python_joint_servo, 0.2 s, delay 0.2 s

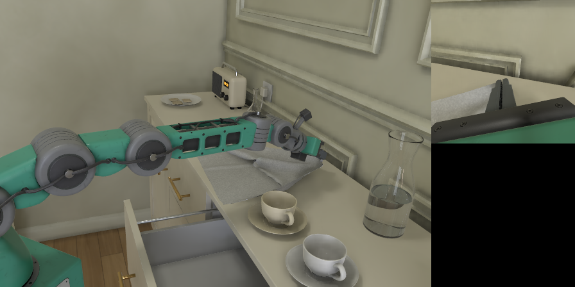R joints 33 72 6 22 -6 19 -11, 836 -469 934, 78 -40 -49, -37 -92 15, 2. Torso joints 462. Camera -287 -602 1418, 84 37 -39, 42 -91 4
arm.servo_j([0.579, 1.265, 0.099, 0.386, -0.099, 0.337, -0.192])
arm.gripper.move(0.002)
torso.move(0.462)

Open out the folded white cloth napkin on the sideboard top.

arm.servo_j([0.598, 1.278, 0.101, 0.394, -0.016, 0.344, -0.080])
arm.gripper.move(0.005)
